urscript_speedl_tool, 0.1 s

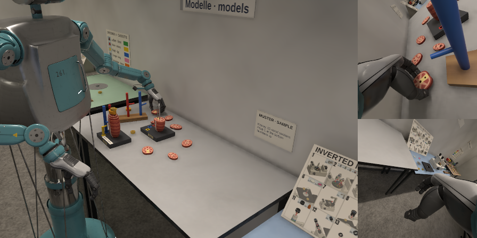R -301 599 777, 1 100 0, 97 -1 -24, 65, tips 15 7 125, 21 87 126, 4 87 125. L -136 725 1751, 1 100 0, -83 1 56, 48, tips 15 -13 124, 21 -77 125, 4 -76 125. Base. Camera 750, 0 41 91, 100 0 0

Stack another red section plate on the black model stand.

speedl(in_tool([0.000, 0.000, 0.000, 0.00, 0.00, 0.00]), a=5) # right
rq_move(81) # right
set_thumb([0.000, 0.000, 0.000]) # right
set_index([0.000, 0.000, 0.000]) # right
set_middle([0.000, 0.000, 0.000]) # right
speedl(in_tool([0.000, 0.000, 0.000, 0.00, 0.00, 0.00]), a=5) # left
rq_move(167) # left
set_thumb([0.000, 0.000, 0.000]) # left
set_index([0.000, 0.000, 0.000]) # left
set_middle([0.000, 0.000, 0.000]) # left
set_base([0.000, 0.000, 0.00])
